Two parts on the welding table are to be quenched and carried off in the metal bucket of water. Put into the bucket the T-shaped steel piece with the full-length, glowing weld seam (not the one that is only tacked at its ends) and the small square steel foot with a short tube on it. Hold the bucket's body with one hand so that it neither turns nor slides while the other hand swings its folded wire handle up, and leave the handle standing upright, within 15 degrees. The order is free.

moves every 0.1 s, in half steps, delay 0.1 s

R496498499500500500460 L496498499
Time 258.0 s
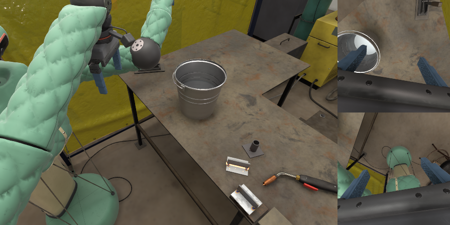C546 R458596379500600500482500402110e424585267 L503601538500600500518500598110e475601429

R497498497500498500460 L503500493500502500500e497500490
R501498492501496498460e497502492 L512506481498506499500e486482475
R506500483501494498460e488498487 L525512462497510497500e473466458
R509500476503492499475e484500481 L536518445497514497500e462456447
R511502470503488497500e483504478 L548524430496518494500e454448442
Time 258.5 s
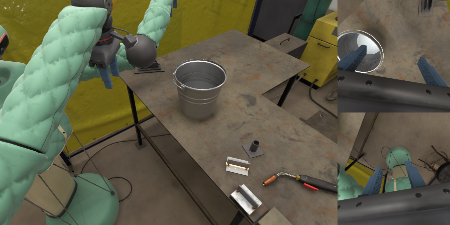C546 R460596376500600501486501401045e421584264 L508605532501600498524502597110e469593421

R515502465503486497500e476498474 L558530420494522493500e446438445
R521504461503484497500e470496472 L562534415494524493500e448442452
R525506456504482495500e469500469 L562534415494524493460e466476459
R529506453504480495500e476514467 L566534416494524493460e489510466
R531504452504478495500e489530468 L570538417493524495460e490504475
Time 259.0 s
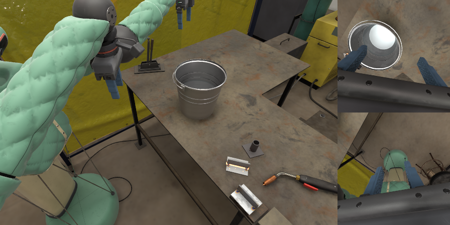C546 R466598366503600504502504400045e412582256 L524614510505600492544505590087e458582408

R531506452504478495500e499540470 L567538419493524495479e486492482
R529504453504478495500e501542470 L568538417492524493500e488494487
R523502457504480495500e501540475 L564536417492524493500e489490494
R521502463504482495500e503536480 L564536415492524493500e497498497
R517502472503486497500e504530484 L563536419494524493500e500496504
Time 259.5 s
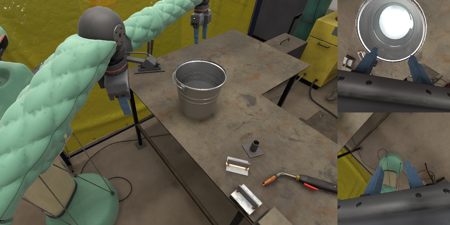C546 R473600353506599510521508402045e409591248 L543624487507599484562508578066e453578403

R516502476501488496500 L565540418493524495500e505498510
R513502483501490498500 L565538418492524493500e512510509
R509498488501492498500 L565538418492524493500e522528504
R505500493 L564540422492524493500
R501498498 L565542420491524495500
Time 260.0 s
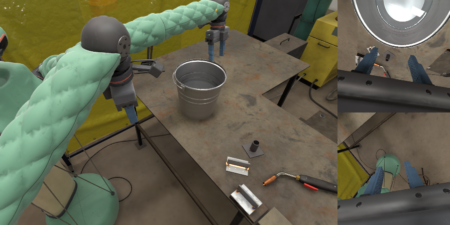C546 R477600348507599511528509405045e408594246 L560635465507597477578509562066e453580403

L564546422491524495500
L563550424492524493500
L561556429492524493500
L562560427492526493500
L559564430492526493500e546556530
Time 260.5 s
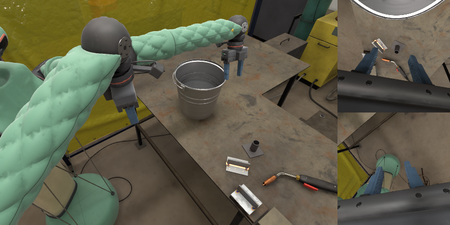C546 R477601348507599511528509405045e408594246 L578649445506595469590508542066e460589404

L558568432492524493500
L556570438492524493500
L555574444491524495500
L555578446492524493500e558594544
L551582451492524493500
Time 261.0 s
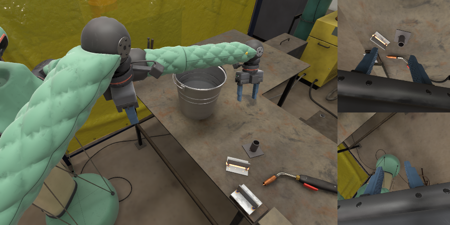C546 R477601348507599511528509405045e408594246 L593668428503593462598506521066e469603411

L548586448492524493500
L545582449492524493500
R497496503 L542578452493522495500
L538570461493520495500
L527556469495514496500
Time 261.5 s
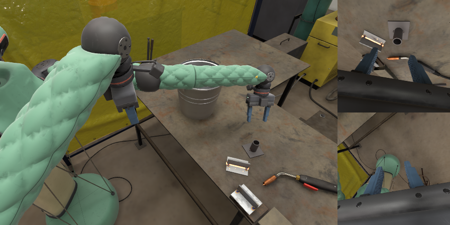C546 R477601348507599511528509405045e408594246 L606689414498590457600502499066e480624422

L516540480495510496500
L504518489497506497500
L496504499
L493498502
hold
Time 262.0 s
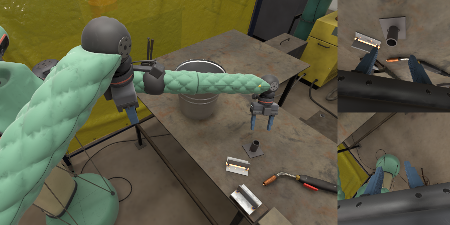C546 R477601348507599511528509405045e408594245 L609695410497590456600500494066e482631427

hold
hold
hold
R497496507
R495494507
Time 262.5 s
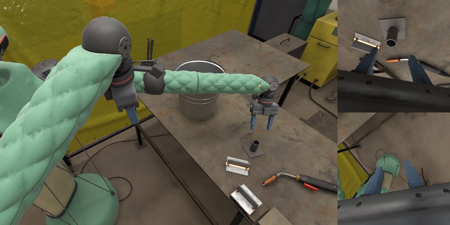C546 R477601348507599511528509405045e408594246 L609695411497590456600500494066e483632428

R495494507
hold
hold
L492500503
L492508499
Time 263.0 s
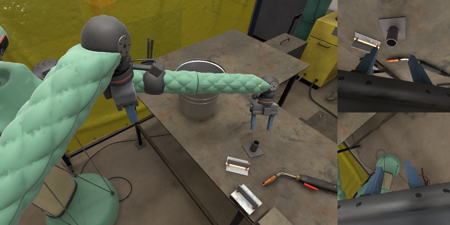C546 R477600349507599511528509405045e409594246 L609695410497590456600500494066e483632428

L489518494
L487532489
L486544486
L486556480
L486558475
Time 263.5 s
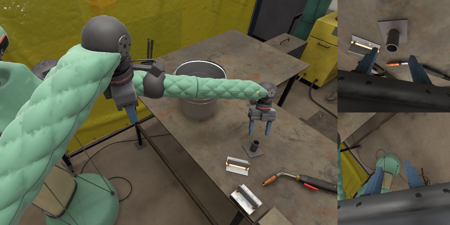C546 R477600348507599511528509405045e409594246 L608705407497590456600500494066e482636424

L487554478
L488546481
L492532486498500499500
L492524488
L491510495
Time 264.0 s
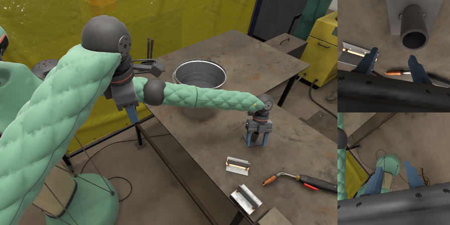C546 R477600349507599511528509405045e409594246 L607717401497589455600500494066e482643422

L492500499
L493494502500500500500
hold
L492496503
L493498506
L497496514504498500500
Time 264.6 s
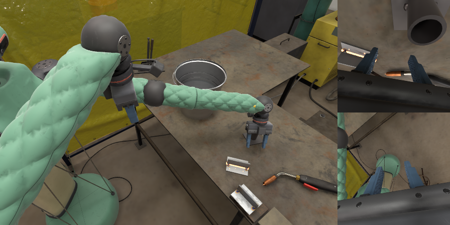C546 R477600349507599511528509405045e409594246 L607717401497589455600500494066e482643422

L503494527509494499500
L510490542517490500500
L512490558521488501500
L508496569525486501500
L501500571523486500500
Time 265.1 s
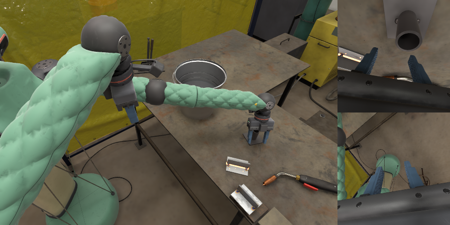C546 R477600349507599511528509405045e409594246 L611717410499594467600502501066e484646429

L492500559520488499500
L487502544513492499500
L486498525507496498500
L491496514503498499500
hold
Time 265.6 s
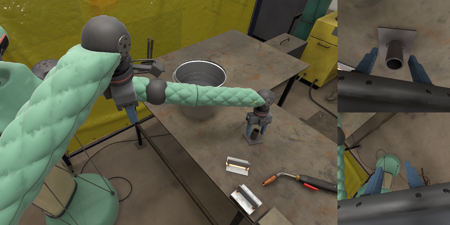C546 R477600348507599511528509405045e409594246 L612718421501598480600501509066e484645427

hold
hold
hold
L487494501
L487492501
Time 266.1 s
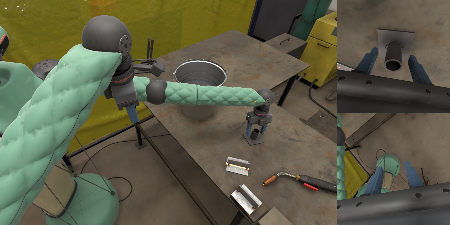C546 R477600349507599511528509405045e409594246 L612718422501598480600501509066e483645427

hold
hold
hold
L492496503500500500460
L490496503500500500460
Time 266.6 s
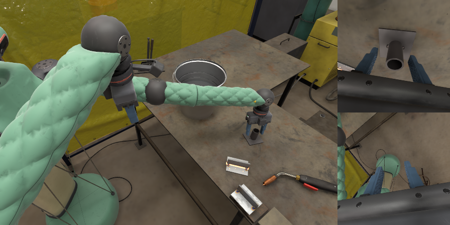C546 R477600349507599511528509405045e409594246 L612717422501598480600501509066e483645427

L490496503498500499460
L490496503498500499464
hold
hold
hold
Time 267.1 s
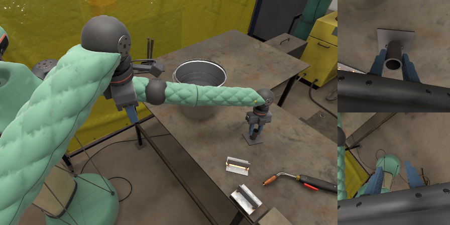C546 R477600349507599511528509405045e409594246 L612717422501598480600500509033e483645426

Le514528552
Le514524554
Le515524555
Re511508504 L490488503e514522554
L491474501e511512551
L490448503
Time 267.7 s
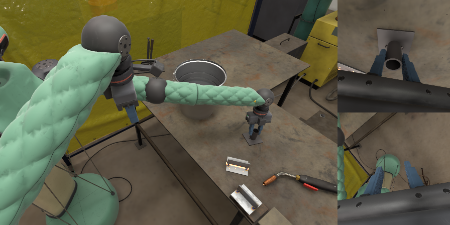C546 R477600349507599511528509405045e409593246 L611717421501598480600501509033e483641428

L489426502
L485406505500502500500
L481390512500506500500
L473382522500510500500
L465386530498514499500
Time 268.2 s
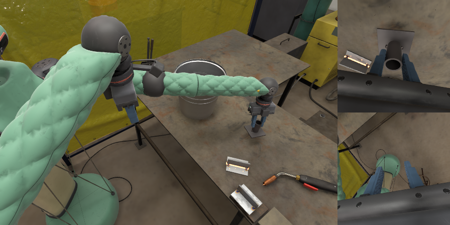C546 R477600348507599511528509405045e408593245 L609696423501598480600501507033e480625422

L459390536498518499500e495454518
L453394540499520502500e490452520
L449398543499522502500
L449398545499522502500
L449402545499522502500
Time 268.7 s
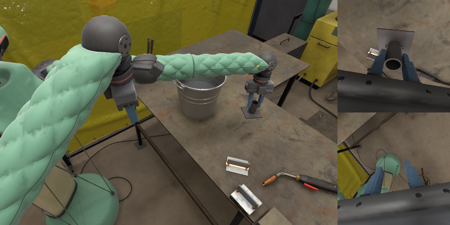C546 R477600349507599511528509405045e409593246 L599670432497598479600501490033e473605418

L446402546499524502500
L440408550499524502500
L430418555499526502500
L420430559497526501500e477452504
L412444563497526501500e471444504
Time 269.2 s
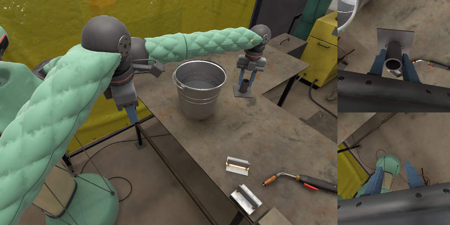C546 R477600349507599511528509405045e409594246 L583648444491598480595502469033e464588415

L407462563499524502500e472452500
L403478564499524502500e475466493
L400490567499524502500e476472491
L401496563499524502500e478476491
L406500563499522502500e481478495
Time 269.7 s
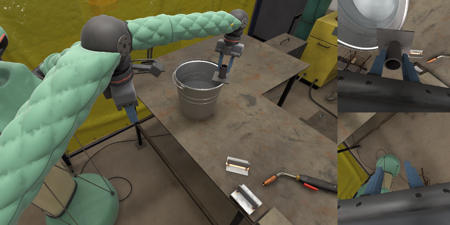C546 R477600349507599511528509405045e409594246 L559642459486597481586502450033e452573410

L417502554499518502500e488486498
L432502545499514502500e491484507
L450500535499512502500e493476523
L470498523500508500500e499480530
Le507494520
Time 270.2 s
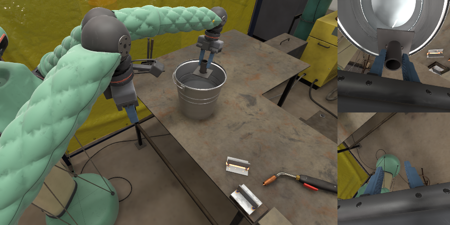C546 R477600349507599511528509405045e409594246 L541643470483597482579503438033e446564411

hold
hold
hold
L497494503
hold
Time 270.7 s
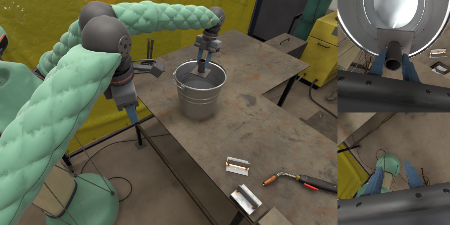C546 R477600348507599511528509405045e409594246 L541644470483597483578503438033e445564411

L495494507
hold
hold
hold
L499510502499500502500
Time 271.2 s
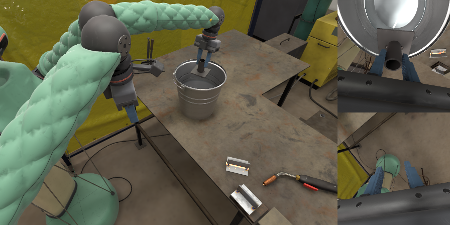C546 R477600349507599511528509405045e409594246 L540643471483597483578503438033e445564411

L501526503
L500552504
L500570504e536540505
L499592504e541548505
L499600504e543552506
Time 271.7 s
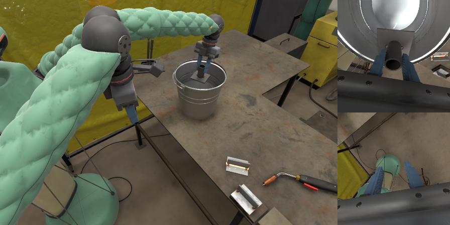C546 R477600349507599511528509405045e409594246 L541656471482597483578503438033e450569411

L497608503e545558504
L495608502e545560504
L495608502e547562507
L499608504e548566510
L499602504e547566511
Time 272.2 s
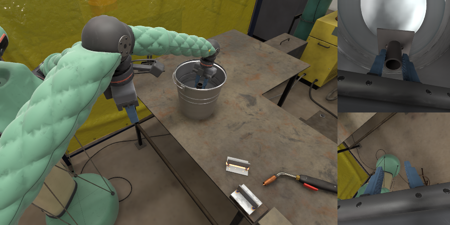C546 R477600349507599511528509405045e409594246 L541686471482597483578503438033e458581411

L497598503e544566513
L497586503e539560510
L497572501e534556511
L497552501e528546511
L497540501500500500517e524540509
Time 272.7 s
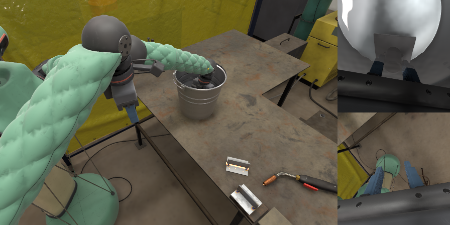C546 R477600349507599511528509405045e409594246 L541710471482597483578503438033e465592412

L499516504
hold
L497500503
hold
hold
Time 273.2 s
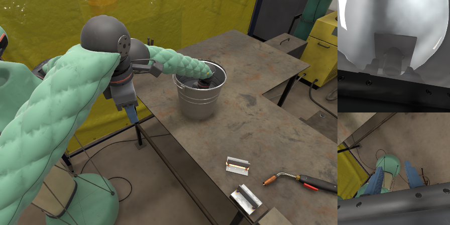C546 R477600349507599511528509405045e409594246 L541713471482597483578503438050e466593412

hold
hold
hold
hold
hold
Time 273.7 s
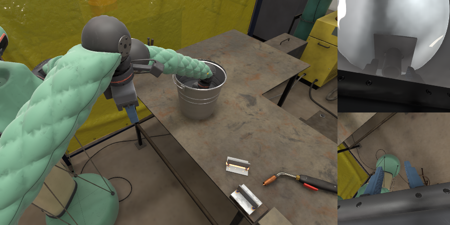C546 R477600349507599511528509405045e409594246 L541713471482597483578503438050e466593412

L499500502
L500500500
hold
hold
hold
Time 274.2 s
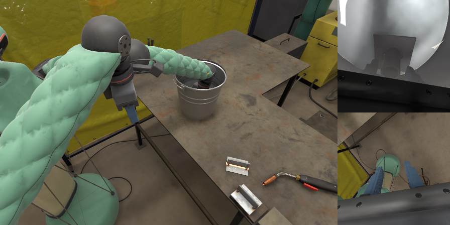C546 R477600349507599511528509405045e409594246 L541714471482597483578503438050e466593412

L497482503
L497464503
L499440504
L499424504
L499404504e484470503
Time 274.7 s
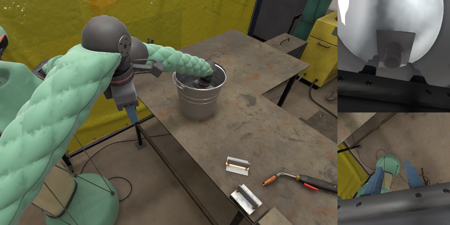C546 R477600349507599511528509405045e409594246 L541705471482597483578503438050e463588411

L497394501e481466504
L499384502e480464503
L499382502e481468504
L499386504e484470509
L501384503e484472509
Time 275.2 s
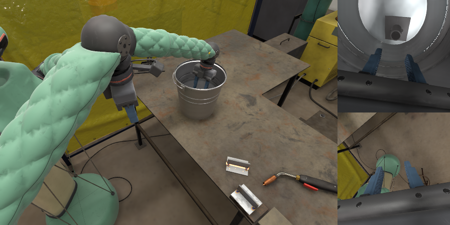C546 R477600349507599511528509405045e409594246 L541678471483597483578503438050e454575410

L503384499500502500500e486474510
L507394488500506500500e489482507
L523418457500516500500e496496499
L536448428498524499490
R499498502 L546474408499530497500e513524488
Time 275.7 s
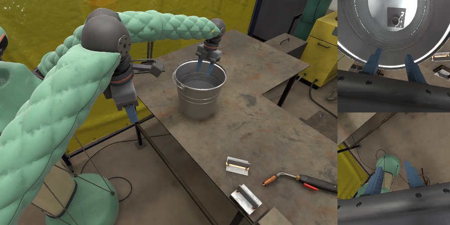C546 R477600349507599511528509405045e409594246 L545652465481597485573503432050e448569409

L549494405499530497500e518524498
L550502403499532497500e522530498
L547506404499532497500e528540494
L544518406499532497500
L544526407500532496500
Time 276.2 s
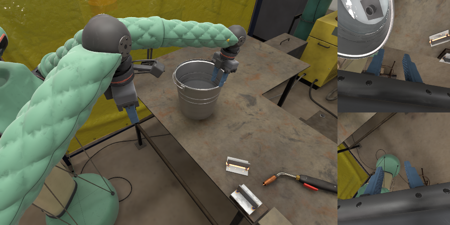C546 R477600349507599511528509405045e409594246 L558652439479597490551502414040e450574405

L544538407500534496500
L542546407498534495500
L538556416497532497500
L536560422499532497500e546574503
L533564425499532497500e547580501
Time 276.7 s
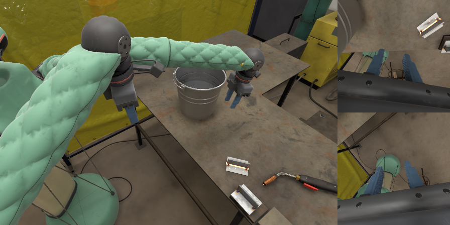C546 R477600348507599511528509405045e409594246 L570664415480598496524501403040e456587400

L533564425498530495500e545592494
L531568424498530495500e545608487
L530568421500532496500e547616490
L530568421499532497500e550616504
L530566426499530497500e549618517
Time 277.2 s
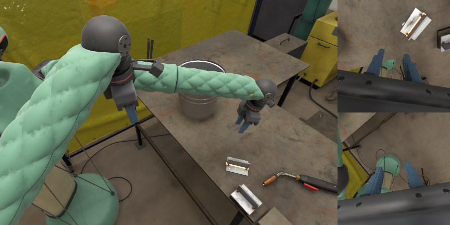C546 R477600348507599511528509405045e409594246 L579681395482598501495500400040e463607395

L527562433499528497500e548620525
L521552444499524497500e546614532
L514538458499518497500
L505524474499512497500
L501510487
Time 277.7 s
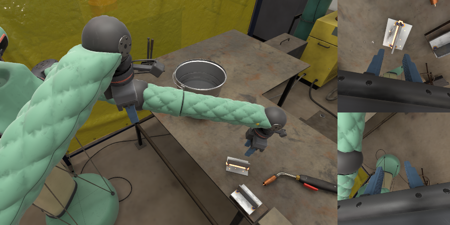C546 R477600349507599511528509405045e409593246 L586696379484599505474500403040e468624396

L497500497498502499500
hold
hold
L493508506
L491520507
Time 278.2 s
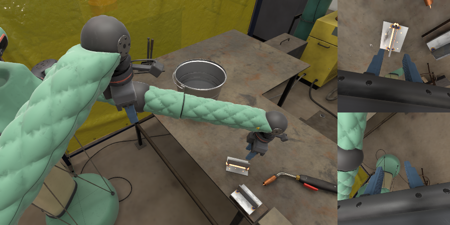C546 R477600348507599511528509405045e409593246 L586697378484599505473500404040e469625396

L486536508
L486548510499500497500
L483560511
L484566509
L486560508
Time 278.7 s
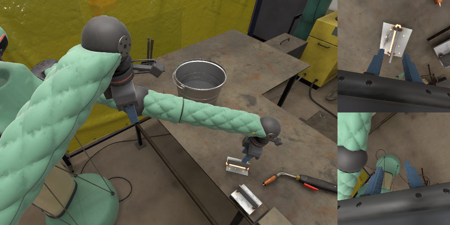C546 R477600348507599511528509405045e409593246 L584709379485599504473500404040e467628392

L489552507
L490536505
L490528505
L492512503
hold
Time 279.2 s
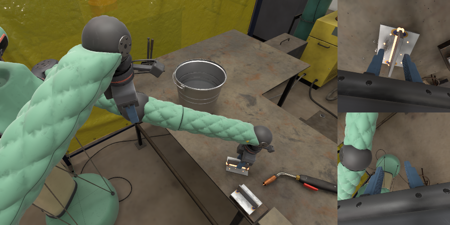C546 R477600348507599511528509405045e409593246 L582721380485599504473500404040e466632390

hold
hold
L497496501500500500460
hold
L497496503
